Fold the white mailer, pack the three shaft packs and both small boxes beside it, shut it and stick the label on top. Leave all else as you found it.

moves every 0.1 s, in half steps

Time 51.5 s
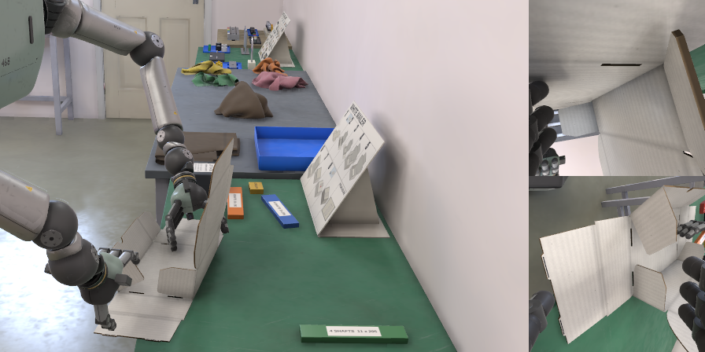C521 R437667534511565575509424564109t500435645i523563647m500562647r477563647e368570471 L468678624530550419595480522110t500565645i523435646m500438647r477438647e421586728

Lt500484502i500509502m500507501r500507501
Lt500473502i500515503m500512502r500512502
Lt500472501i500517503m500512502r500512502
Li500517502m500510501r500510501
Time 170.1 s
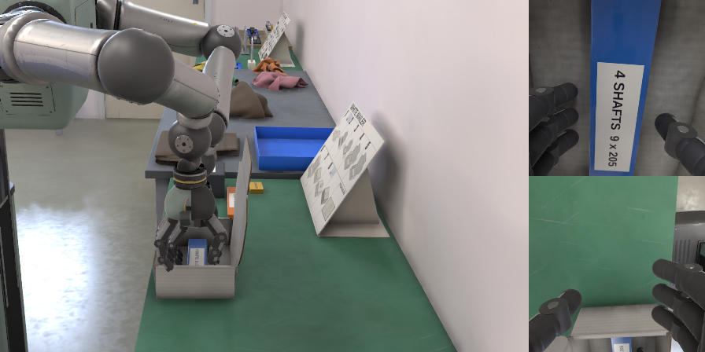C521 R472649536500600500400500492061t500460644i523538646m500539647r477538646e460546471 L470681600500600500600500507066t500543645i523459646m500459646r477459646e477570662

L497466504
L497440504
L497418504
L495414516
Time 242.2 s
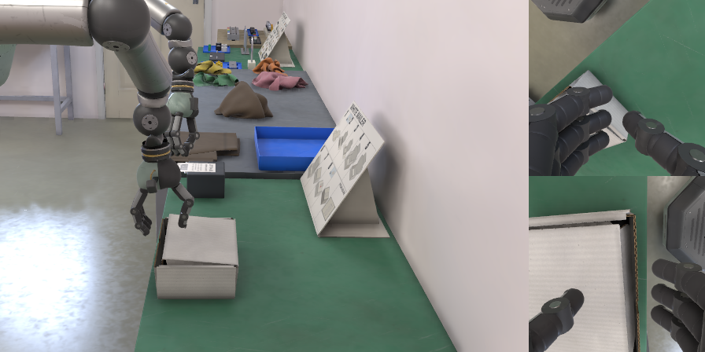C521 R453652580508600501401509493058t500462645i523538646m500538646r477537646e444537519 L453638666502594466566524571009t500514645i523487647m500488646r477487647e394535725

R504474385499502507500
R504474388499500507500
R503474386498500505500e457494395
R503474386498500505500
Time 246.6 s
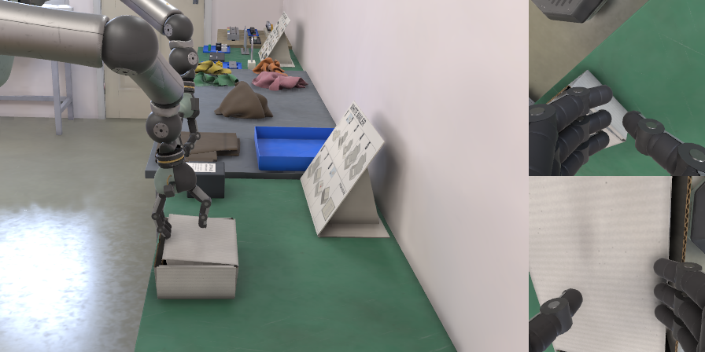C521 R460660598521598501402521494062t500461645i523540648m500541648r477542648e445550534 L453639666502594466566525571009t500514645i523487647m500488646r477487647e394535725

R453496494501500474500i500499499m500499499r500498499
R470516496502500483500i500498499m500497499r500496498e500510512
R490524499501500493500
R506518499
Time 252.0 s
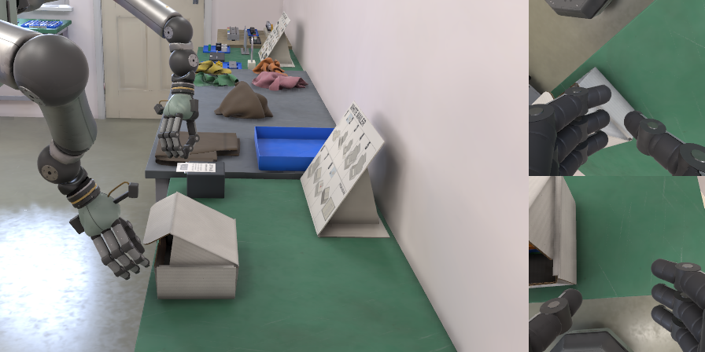C521 R443656547557582504506500400060t500460645i523538647m500538647r477538647e428551483 L452640664500590457566532568014t500517645i523485647m500485646r477485647e393539726

L484540463429498512500t500510500i500490500m500490500r500490500
L482546460422498512500
L482546460420498513500
L483544457422498512500
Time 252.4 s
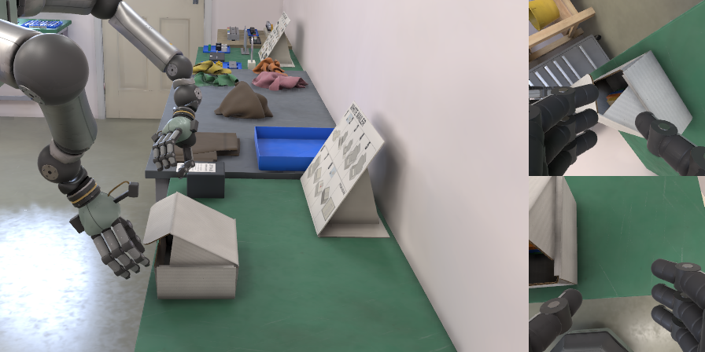C521 R443655548557582503506500400060t500460645i523538647m500538647r477538647e428551483 L449649655493554416559570540032t500526645i523475647m500476646r477476647e393556725

L483542452428498511500
L482538448440498508500
L487524443460498506500
L494512439477498504500
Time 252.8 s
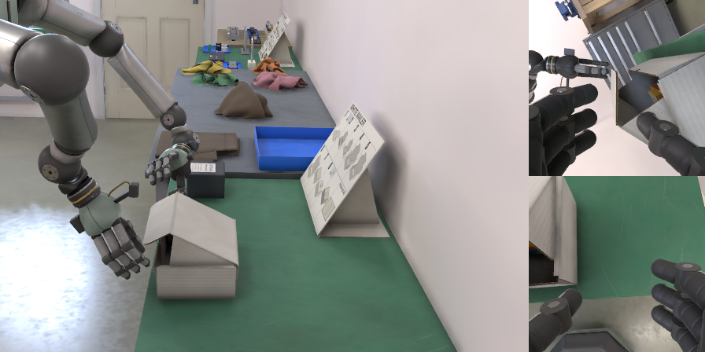C521 R443656548557582504506500400060t500460645i523538647m500538647r477538647e429551483 L446655644491514401553585507034t500527645i523475647m500475646r477475647e394580716

L500504438
L501500440
L502498442
L503498452
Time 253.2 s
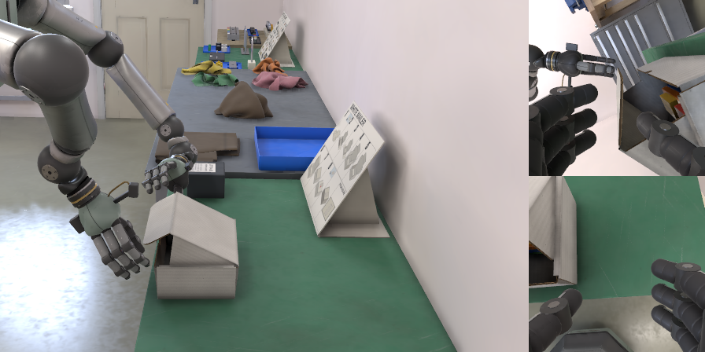C521 R443656547557582504506500400060t500460645i523538647m500538647r477538647e429551483 L447656631491510401553585504034t500527645i523475647m500475646r477475647e395584712

L502498467
L499498482
hold
hold
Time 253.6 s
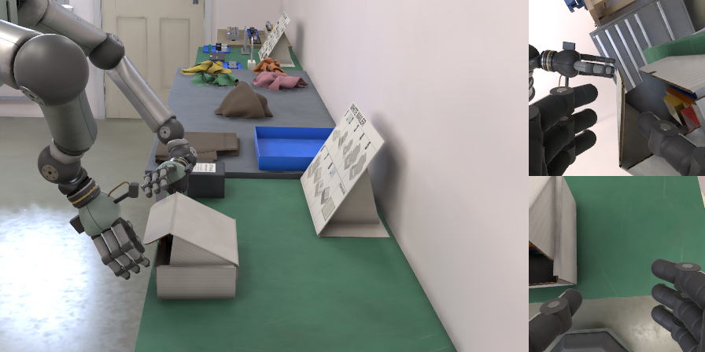C521 R443656547557582504506500400060t500460645i523538647m500538647r477538647e429551483 L447656626492510401552585504034t500527645i523475647m500475646r477475647e396585711

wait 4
L498498501
hold
hold
L497500499
Lt500499500i500501500m500501500r500502500
L497498499t500495500i500505500m500504500r500505500
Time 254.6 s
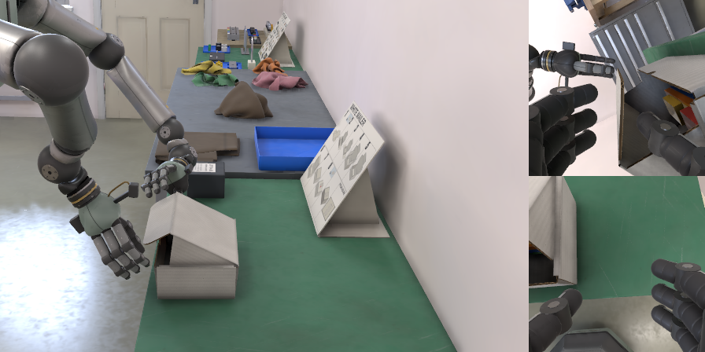C521 R443656547557582504506500400060t500460645i523538647m500538647r477538647e429551483 L447656627492510401553585504034t500527645i523475647m500475646r477475647e396585711

hold
Lt500495500i500505500m500504500r500505500
Lt500495500i500505500m500504500r500505500
Lt500495500i500505500m500504500r500505500
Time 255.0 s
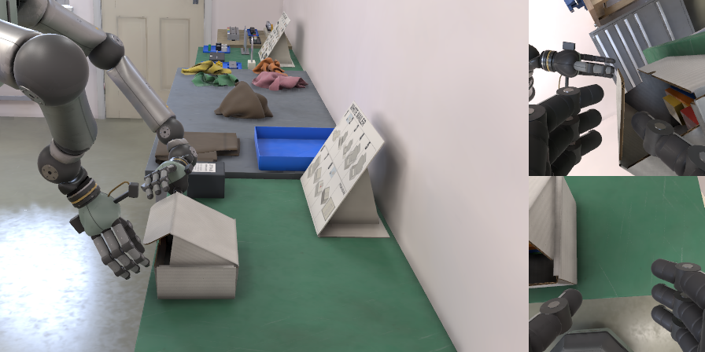C521 R443656547557582504506500400060t500460645i523538647m500538647r477538647e429551483 L447656627492510401553585504024t500521645i523480647m500480646r477481647e395585711

Lt500495500i500505500m500504500r500505500
Lt500495500i500505500m500504500r500505500
Lt500495500i500505500m500504500r500505500
Lt500495500i500505500m500504500r500505500
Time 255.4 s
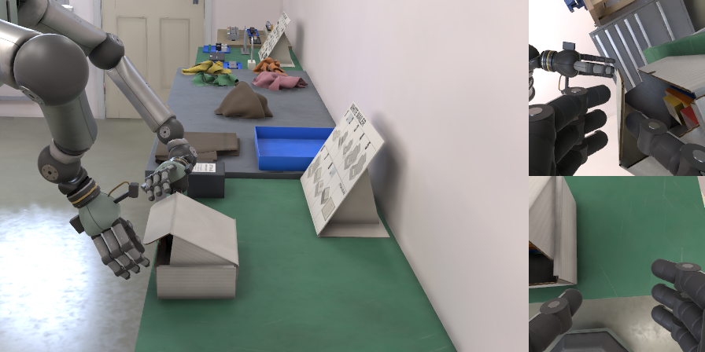C521 R443656547557582504506500400060t500460645i523538647m500538647r477538647e429551483 L447656627492510401553585504014t500516645i523486647m500484646r477486647e395585711

Lt500495500i500505500m500504500r500505500
Lt500495500i500505500m500504500r500506500
Lt500495500i500505500m500504500r500506500
Lt500499500i500505500m500504500r500505500
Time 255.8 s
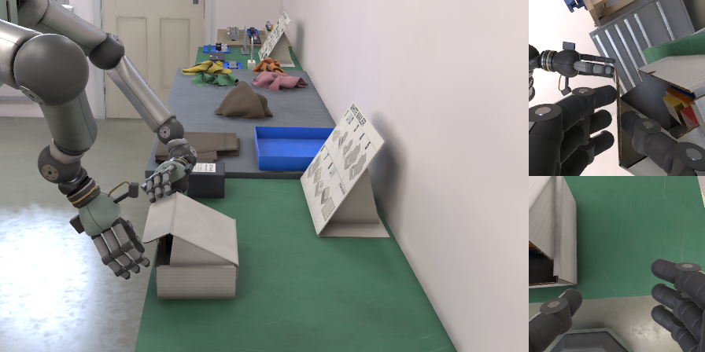C521 R443656548557582504506500400060t500460645i523538647m500538647r477538647e429551483 L447656627492510401553585504005t500512645i523491647m500488646r477492647e395585711

Lt500501500i500501500m500504501
Li500500499m500504500
Lm500505500
Lt500494498i500504499m500502499r500503499
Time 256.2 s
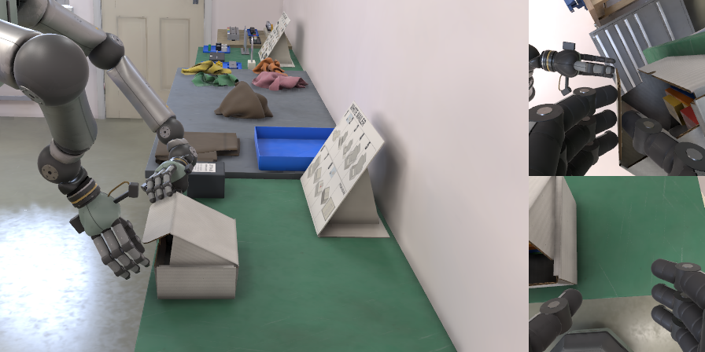C521 R443656548557582504506500400060t500460645i523538647m500538647r477538647e429551483 L447656627492510401552585504002t500513645i523491647m500493647r477495647e395585711

Lt500484493i500510497m500505497r500508496
L497498499498500501500t500476487i500514494m500510494r500512493
L500494500498500508500t500475486i500515493m500512494r500513493
L500486500498500517500i500515493m500511495
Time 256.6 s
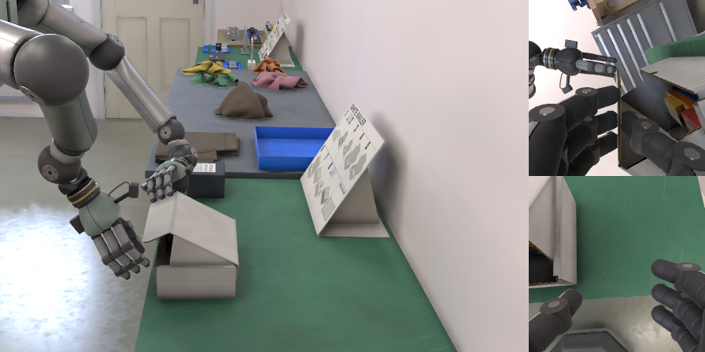C521 R443656547557582504506500400060t500460645i523538647m500538647r477538647e429551483 L447655626491508401549587503000t500510644i523493646m500495645r477497646e396586711

L503474501498500533500m500510495r500513494
L507464501498500549500
L510458501496500558500
L513456502496500562500
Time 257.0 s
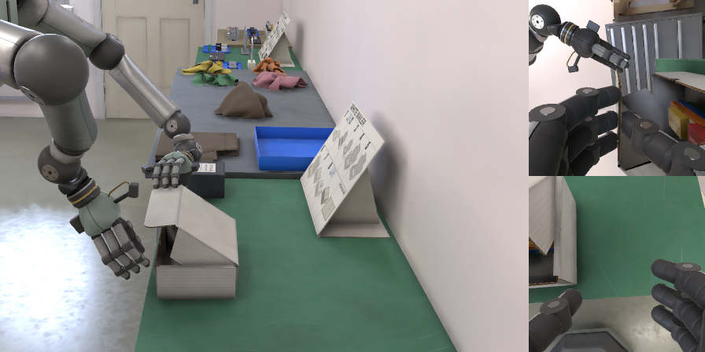C521 R443656547557582504506500400060t500460645i523538647m500538647r477538647e429551483 L450648627489502401513599501000t500510644i523494646m500495645r477497646e396585711

L516456500497500564500
L519454501494500563500
L522456502494500563500
L523458501494500563500
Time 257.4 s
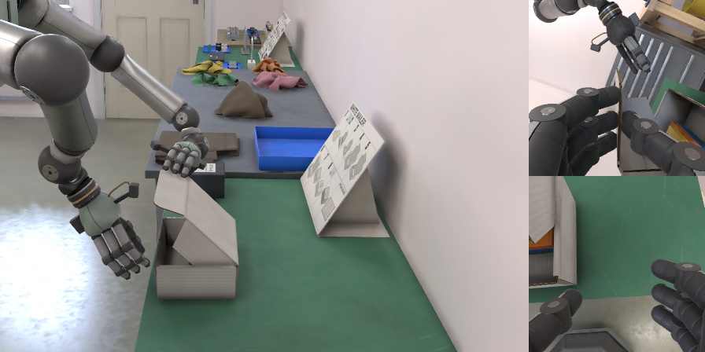C521 R443656547557582504506500400060t500460645i523538647m500538647r477538647e428551483 L455638627490494401466594498000t500510644i523494646m500495645r477496646e396587710

L526460501496500562500
L528462500496500562500
L531464501495500560500
L530470499495500556500
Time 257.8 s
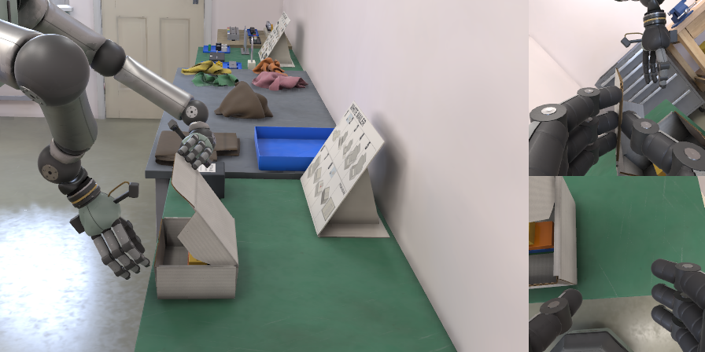C521 R443656547557582504506500400060t500460645i523538647m500538647r477538647e428551483 L462631628495488401428569495000t500510644i523495646m500495645r477496647e397589707

L522476499497502543500m500509496r500515492
L513482499498502529500
L505488497498500513500
L498494497
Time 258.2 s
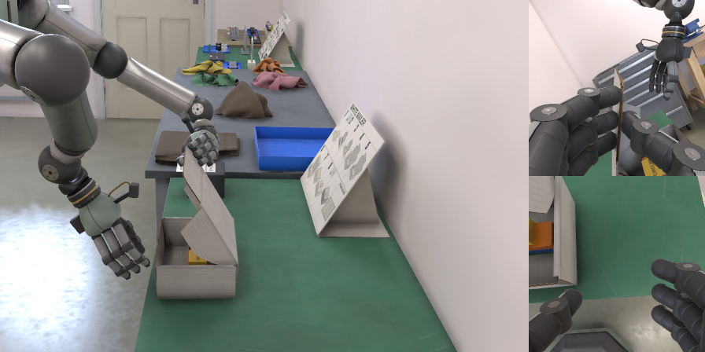C521 R443656548557582504506500400060t500460645i523538647m500538647r477538647e429551483 L465629628497486401416554494000t500510644i523495646m500495645r477496646e398590705

hold
hold
Ri500490500r500489500
Ri500488500r500488500
Ri500485497r500485497
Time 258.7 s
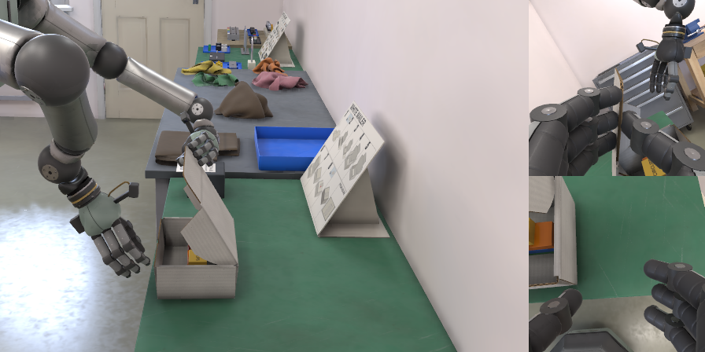C521 R443656548557582504506500400060t500460645i523529647m500538647r477529647e428551483 L465629628497486401416554494000t500510644i523495646m500495645r477496646e398590705

Ri500485497r500485497
Ri500486496r500486496
Ri500486495r500486495
Ri500486495r500486495
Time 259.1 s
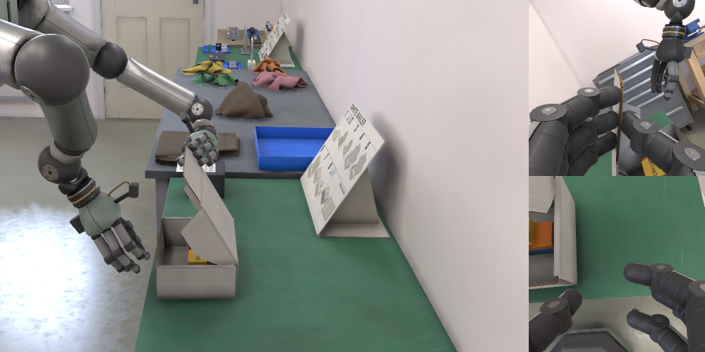C521 R443656548557582504506500400060t500460645i523513642m500538647r477513642e428551483 L465629628497486401416554494000t500510644i523495646m500495645r477496646e398590705

Ri500487494r500487494
Ri500487493r500487493
Ri500488493r500488493
Ri500488492r500488492
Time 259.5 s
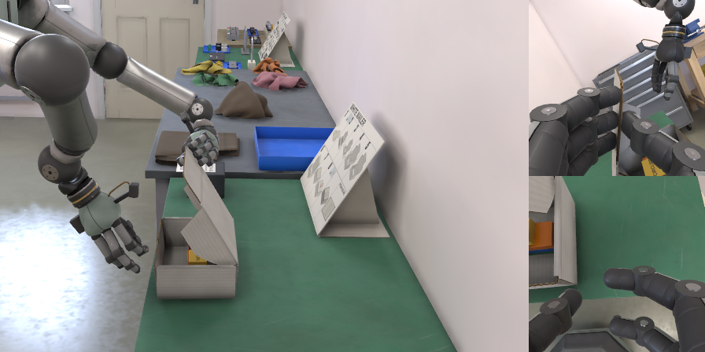C521 R443656548557582504506500400060t500460645i523498634m500538647r477498634e428551483 L465629628497486401416554494000t500510644i523495646m500495645r477496646e398590705

Ri500489492r500489492
R497498502i500489491r500489491
R496500514499498498500i500490491r500490491e498524505
R494502531i500490490r500490490e502552512 Lm500508497r500516492
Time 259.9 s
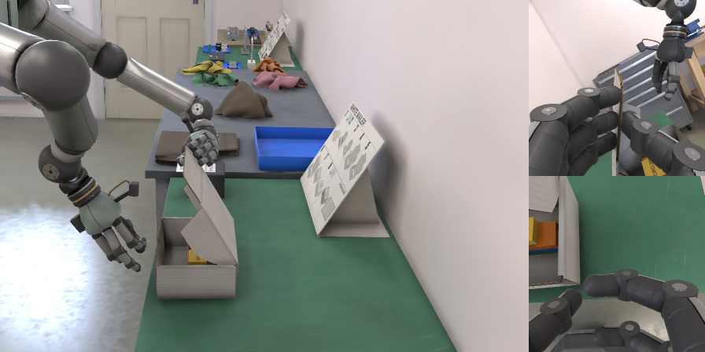C521 R443656550557582504507500400060t500460645i523485624m500538647r477485624e428553483 L465629628497486401416554494000t500510644i523495646m500495645r477496646e398590705

R492506551501500497500i500491490r500491490e519570554
R490506568500500496500i500494491r500494491e545570605
R491506578500500496500i500496493r500496493e552552643
R495506581500500496500i500498494r500498494e555510664
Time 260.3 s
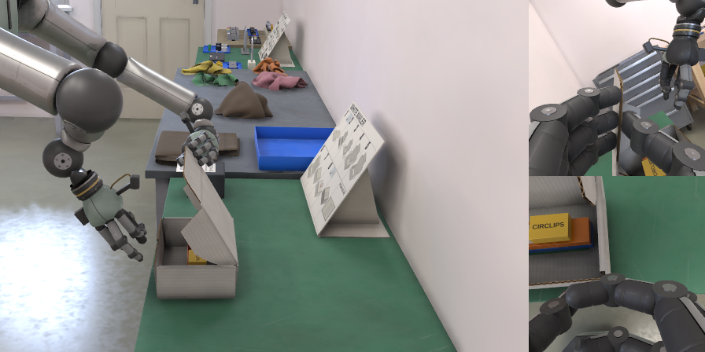C521 R442658565559581505507501400060t500461645i523478614m500538647r477478614e436566502 L465629628497485401416555494000t500510644i523495646m500495646r477496646e398590705

R495506576500500496500i500499495r500499495e550468676
R502504577i500500495r500500495e533450665
R509506582i500500495r500500495e514448644
R517508584i500500495r500500495e503466599
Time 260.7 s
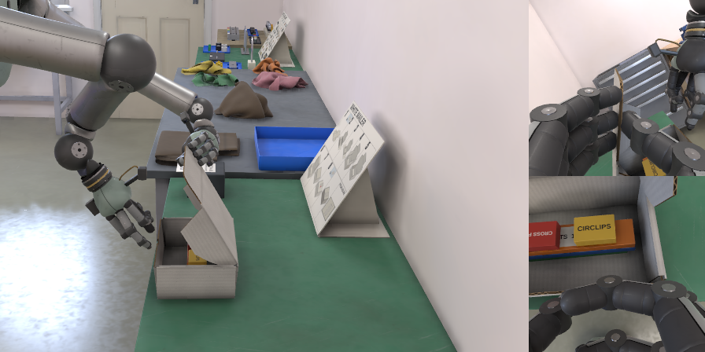C521 R444659582561579504508500400059t500461645i523477607m500538647r477477607e443558538 L465629628497485401417555494000t500510644i523495646m500495646r477496646e398590705

R524508583499500503500i500500495r500500495e496488555
R527508577i500500495r500500495e498498533
R526506570502500503500i500500495r500500495
R519504554i500501495r500501495
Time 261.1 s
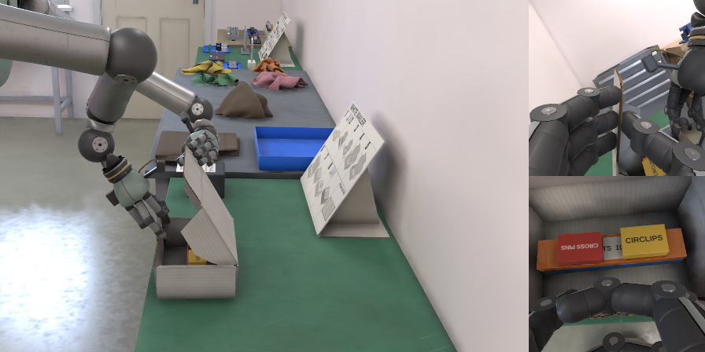C521 R450662599559581504507500400060t500461644i523478601m500538647r477478602e442557549 L465629628497485401417555494000t500510644i523495646m500495646r477496646e398590705

R511502535i500501496r500501496
R504500516i500501497r500501497
hold
Rr500500499
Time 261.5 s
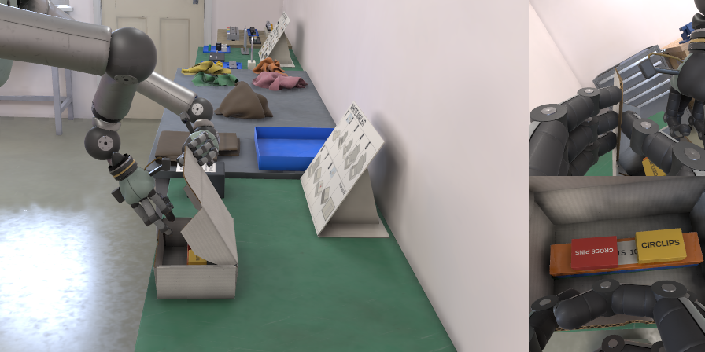C521 R451662603559581504507500400060t500460645i523478598m500538647r477478598e442558551 L465629628497485401417555494000t500510644i523495646m500495646r477496646e398590705

hold
R497498499
hold
Rt500502501i500499502m500499501r500499502
Rt500509505i500498516m500495503r500498516
Rt500533504i500507540m500485507r500507540
